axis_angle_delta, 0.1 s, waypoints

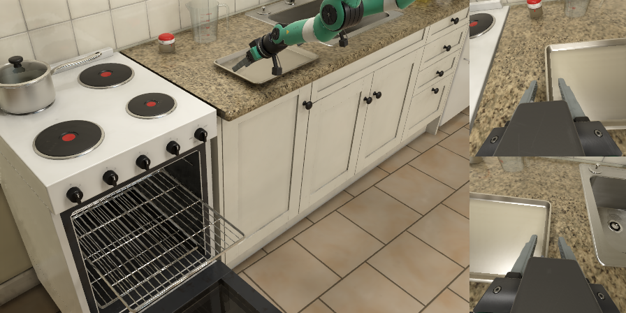R 401 -132 962, 75 2 -67, 3 -100 0, 44. L 397 187 963, 75 3 -67, 3 -100 0, 44. Base. Camera -671 1150 1643, 61 -53 -59, -66 -75 0

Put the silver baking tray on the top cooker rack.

right position: 1.2 0.1 -1.1; rotation: 0.22 0.97 -0.08 0.1
left position: 1.4 0.2 -1.0; rotation: -0.04 1.00 -0.06 0.5
base: 0.0 0.0 0.0
